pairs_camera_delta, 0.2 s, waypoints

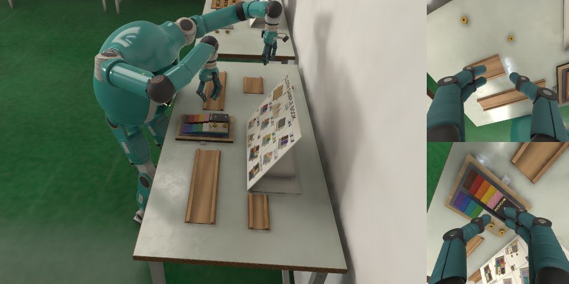R -18 -191 1512, 0 77 64, 80 -37 46, 23, tips 0 -21 145, 12 19 146, -12 20 147. L 257 -391 1678, -2 77 64, -47 56 -68, 40, tips 0 29 145, 12 -28 146, -12 -28 146. Base. Camera 1813, 1 -77 -64

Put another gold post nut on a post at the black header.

R: position x=+0 y=+0 z=+0 grip=+1 thumb thumb_x=+0 thumb_y=+0 thumb_z=+0 index index_x=+0 index_y=+1 index_z=+0 middle middle_x=+0 middle_y=+0 middle_z=+0 | L: position x=+0 y=+0 z=+0 rotation rx=-0.1 ry=+0.0 rz=+0.0 grip=-1 thumb thumb_x=+0 thumb_y=+0 thumb_z=+0 index index_x=+0 index_y=+0 index_z=+0 middle middle_x=+0 middle_y=+0 middle_z=+0 | base forward=-3 left=+18 turn_left=-2.3
